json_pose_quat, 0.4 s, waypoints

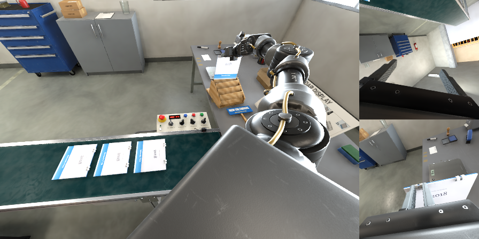R 529 -912 280, 75 -38 -55, -52 -85 -12, 18. L 586 222 384, 96 15 -22, -2 85 52, 110. Base. Head -46 49. Camera 105 -57 688, 46 -47 -75, -72 -70 0
{"right": {"position": [0.529, -0.912, 0.280], "rotation": [0.077, 0.839, -0.265, 0.469], "gripper": 0.018}, "left": {"position": [0.586, 0.222, 0.384], "rotation": [0.584, 0.157, 0.766, 0.220], "gripper": 0.110}, "base": [0.000, 0.000, 0.000], "head": [-0.801, 0.850]}

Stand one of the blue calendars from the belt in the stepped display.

{"right": {"position": [0.522, -0.917, 0.270], "rotation": [0.079, 0.836, -0.258, 0.478], "gripper": 0.000}}
